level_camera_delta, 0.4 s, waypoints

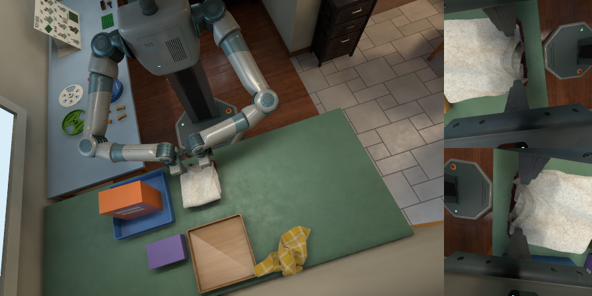R -385 1166 370, 0 100 -1, 23 -1 -97, 0. L -255 1167 402, 0 100 -1, -24 1 97, 0. Base. Camera 1244, -15 91 38, 99 16 0

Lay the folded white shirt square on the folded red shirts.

R495502493501500500501 L505502495501500500500
